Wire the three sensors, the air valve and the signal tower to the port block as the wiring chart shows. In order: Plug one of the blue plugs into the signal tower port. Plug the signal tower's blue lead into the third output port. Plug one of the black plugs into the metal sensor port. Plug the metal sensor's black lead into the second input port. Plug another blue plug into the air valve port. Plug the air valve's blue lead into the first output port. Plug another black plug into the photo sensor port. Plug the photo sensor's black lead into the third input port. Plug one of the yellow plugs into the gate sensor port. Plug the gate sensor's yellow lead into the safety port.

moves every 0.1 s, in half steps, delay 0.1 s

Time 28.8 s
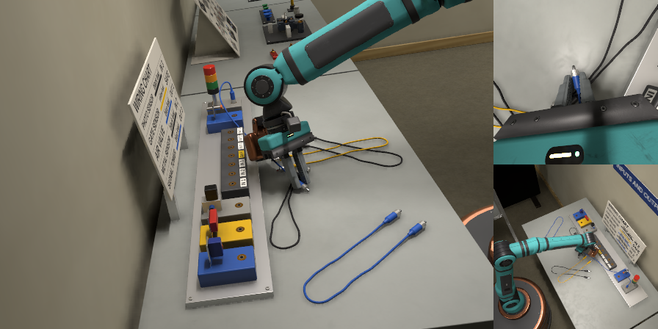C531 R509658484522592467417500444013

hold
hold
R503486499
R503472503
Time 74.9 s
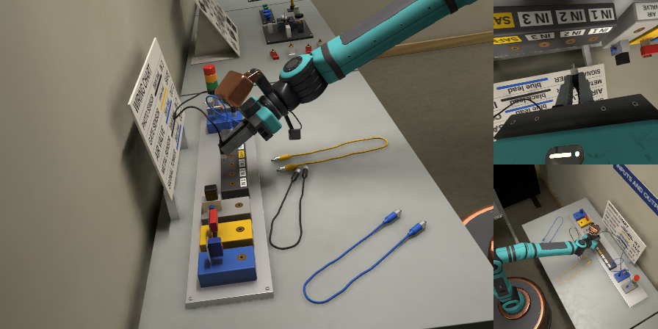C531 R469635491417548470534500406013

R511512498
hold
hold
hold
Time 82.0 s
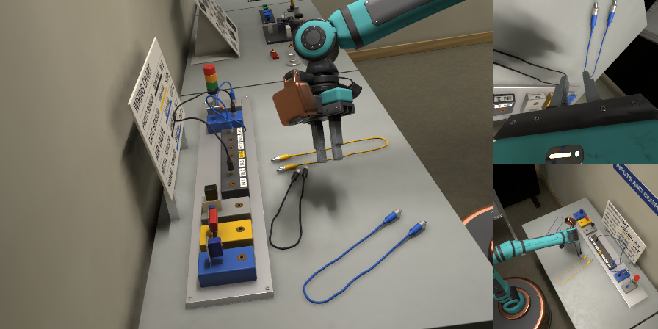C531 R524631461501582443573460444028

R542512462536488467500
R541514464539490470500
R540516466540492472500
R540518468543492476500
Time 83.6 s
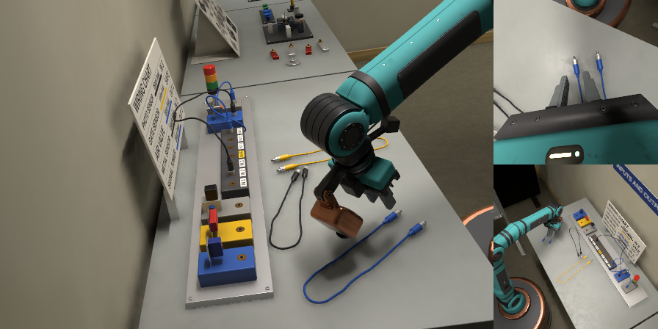C531 R545647445539587530563498422028

hold
hold
hold
hold
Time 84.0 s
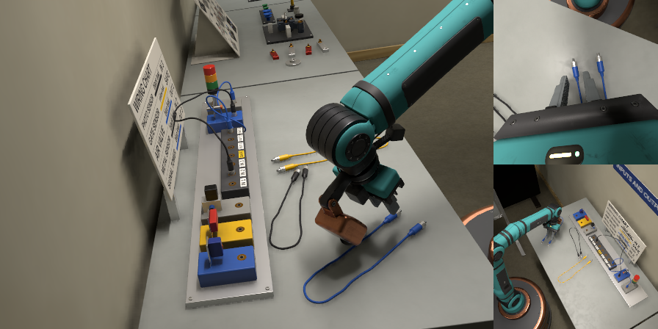C531 R546649445539586532563500422028

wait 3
R501498503
hold
hold
R503500503
R503502503
R505506504
R507510505
R507512505
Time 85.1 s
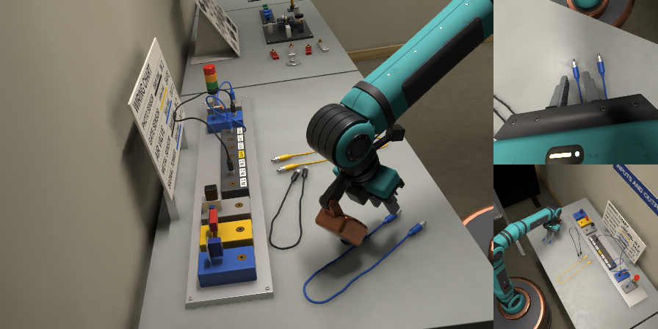C531 R546650445539586532563500422028

R508512507
R506512507
R506512507
R506512507
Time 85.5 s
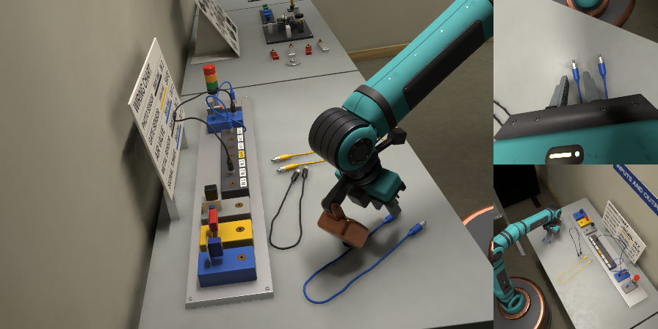C531 R547652446539586532563500422028

R506512507
R506512507
R506512507
R506512507
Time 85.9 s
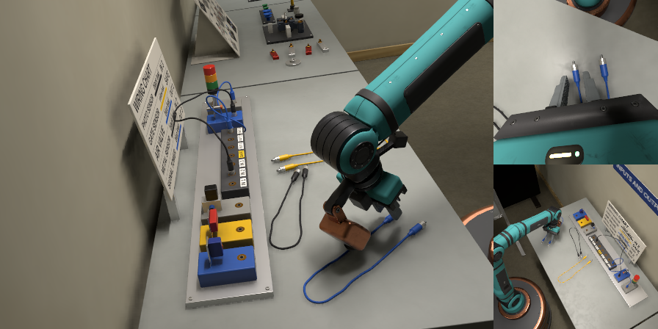C531 R548654447539586532563500422028

R508512507
R509512505
R509512505
R507510505
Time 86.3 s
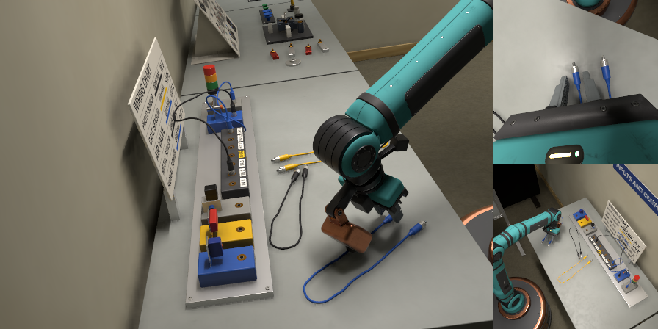C531 R549656448539586532563500422028

R505508504
R503504503
hold
hold
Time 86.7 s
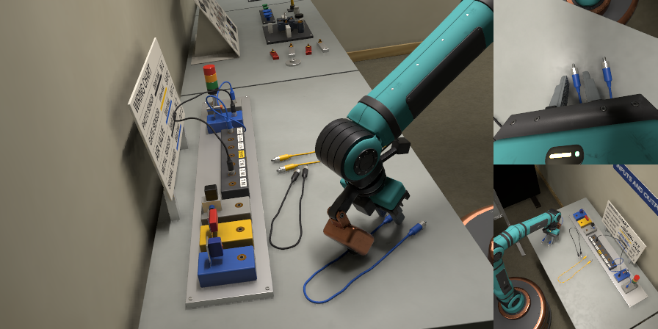C531 R550658448539586532563500422028

hold
R502498501500500500472
hold
hold
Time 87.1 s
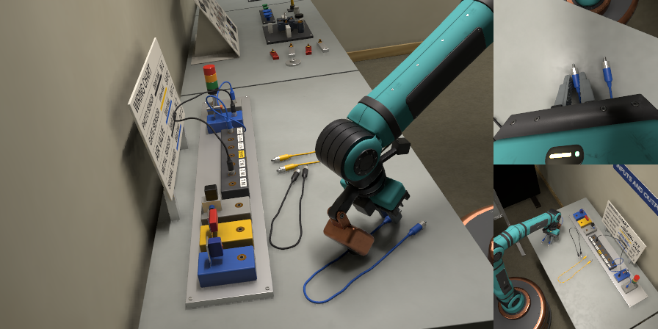C531 R550658449539586532563500422013

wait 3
R501488503
R500474504
R496448511501502503500
R489428517505504508500
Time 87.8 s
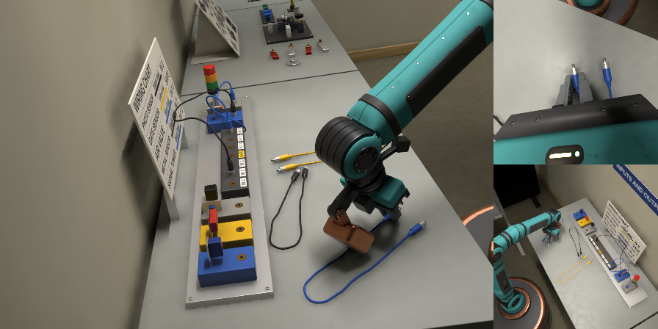C531 R550655449539586532563500422012

R480420525510510519500
R474424529515514529500
R472434530516516536500
R472446530519516541500
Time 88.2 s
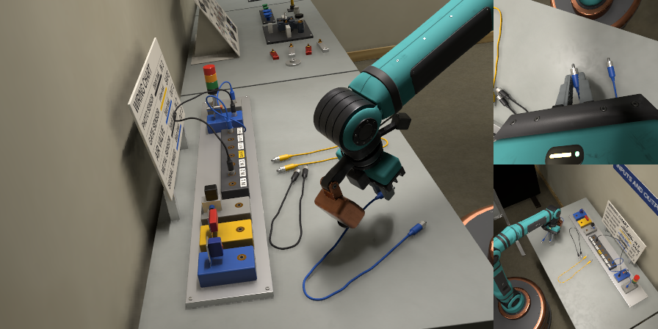C531 R547645452532588534558510419012

R471454527518516543500
R469460525515518544500
R466464522513518545500
R464466521513516545500
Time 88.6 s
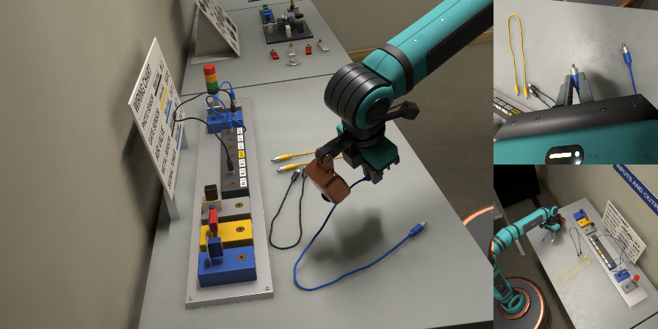C531 R542638456516590540546529416012

R464466521510516547500
R463468518510514547500
R461472518508514548500
R460474517505514549500
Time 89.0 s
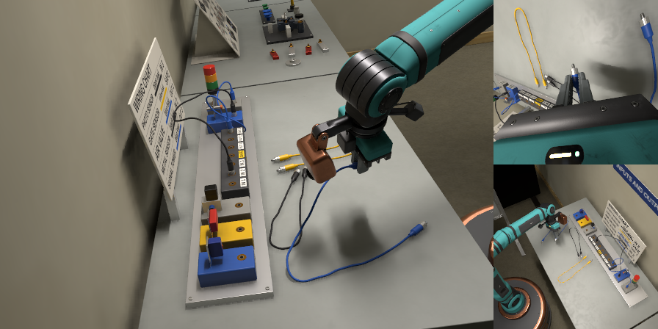C531 R536633460497589545529544415012

R460476517503512548500
R458478516501512549500
R456478515499510549500
R454480515496508550500
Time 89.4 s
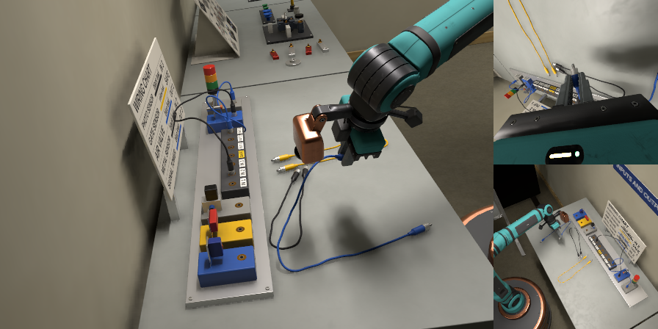C531 R528629462475584548508551414012

R450480513494508549500
R448482513493506548500
R445484509488504549500
R443486509486502548500
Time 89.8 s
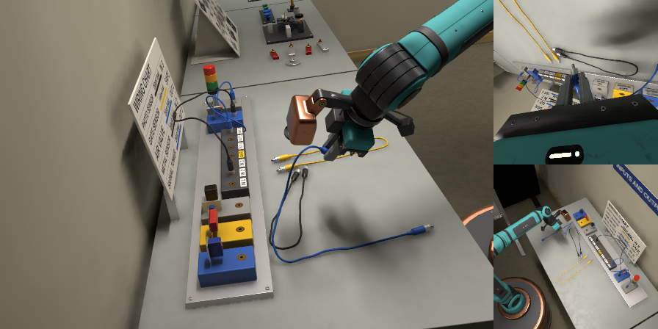C531 R520627464456577546492548412012

R442486506484500548500
R438490505482498547500
R435492503479496545500
R432496500477494545500
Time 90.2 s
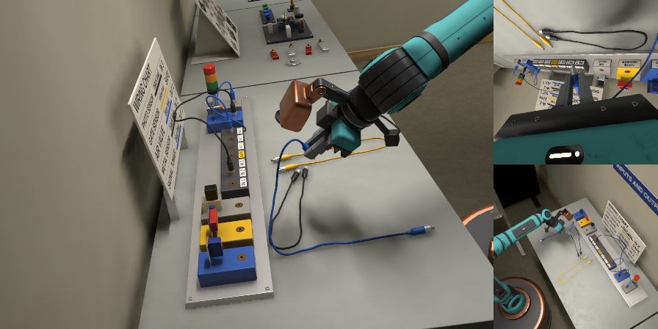C531 R510625465438568540481536409012

R429498497473492543500
R424502493470490540500
R417508488468486535500
R412514484467484530500
